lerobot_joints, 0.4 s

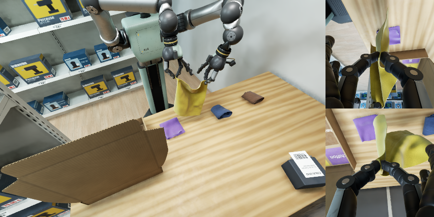R joints 141 8 -115 95 -69 39 89, 521 -10 369, 17 -1 -99, 7 100 0, 0, tips 0 -7 145, 23 78 145, 0 6 148, -23 78 145. L joints 116 34 -101 83 -83 39 -54, 569 144 309, -10 -35 -93, 96 -27 0, 0, tips 0 8 146, 23 -77 145, 0 -5 148, -23 -77 145. Torso joints 734. Base. Camera 1082 -229 805, -65 15 -74, 35 93 -12
{"right_j1.pos": 141.5, "right_j2.pos": 8.0, "right_j3.pos": -114.9, "right_j4.pos": 95.0, "right_j5.pos": -69.0, "right_j6.pos": 39.2, "right_j7.pos": 88.9, "right_grip.pos": 0, "right_thumb_x.pos": 0.0, "right_thumb_y.pos": -6.7, "right_thumb_z.pos": 145.4, "right_index_x.pos": 23.0, "right_index_y.pos": 77.9, "right_index_z.pos": 144.8, "right_middle_x.pos": 0.0, "right_middle_y.pos": 5.8, "right_middle_z.pos": 147.6, "right_ring_x.pos": -23.0, "right_ring_y.pos": 77.7, "right_ring_z.pos": 145.2, "left_j1.pos": 115.9, "left_j2.pos": 34.2, "left_j3.pos": -101.1, "left_j4.pos": 82.8, "left_j5.pos": -83.4, "left_j6.pos": 38.5, "left_j7.pos": -54.0, "left_grip.pos": 0, "left_thumb_x.pos": 0.0, "left_thumb_y.pos": 7.9, "left_thumb_z.pos": 146.3, "left_index_x.pos": 23.0, "left_index_y.pos": -77.3, "left_index_z.pos": 145.4, "left_middle_x.pos": 0.0, "left_middle_y.pos": -5.1, "left_middle_z.pos": 148.1, "left_ring_x.pos": -23.0, "left_ring_y.pos": -77.3, "left_ring_z.pos": 145.4, "t1.pos": 733.7, "forward.pos": 0.0, "left.pos": 0.0, "turn_left.pos": 0.0}

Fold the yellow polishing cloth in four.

{"right_j1.pos": 141.0, "right_j2.pos": 8.5, "right_j3.pos": -114.0, "right_j4.pos": 97.1, "right_j5.pos": -68.9, "right_j6.pos": 39.8, "right_j7.pos": 89.8, "right_grip.pos": 0, "right_thumb_x.pos": 0.0, "right_thumb_y.pos": 5.9, "right_thumb_z.pos": 140.1, "right_index_x.pos": 23.0, "right_index_y.pos": 77.8, "right_index_z.pos": 144.5, "right_middle_x.pos": 0.0, "right_middle_y.pos": -13.2, "right_middle_z.pos": 138.0, "right_ring_x.pos": -23.0, "right_ring_y.pos": 78.3, "right_ring_z.pos": 144.8, "left_j1.pos": 125.2, "left_j2.pos": 21.0, "left_j3.pos": -116.9, "left_j4.pos": 74.4, "left_j5.pos": -82.3, "left_j6.pos": 45.6, "left_j7.pos": -68.2, "left_grip.pos": 0, "left_thumb_x.pos": 0.0, "left_thumb_y.pos": -6.0, "left_thumb_z.pos": 139.8, "left_index_x.pos": 23.0, "left_index_y.pos": -77.3, "left_index_z.pos": 145.5, "left_middle_x.pos": 0.0, "left_middle_y.pos": 15.0, "left_middle_z.pos": 137.7, "left_ring_x.pos": -23.0, "left_ring_y.pos": -77.3, "left_ring_z.pos": 145.5, "t1.pos": 735.8, "forward.pos": 0.1, "left.pos": 0.2, "turn_left.pos": 0.0}
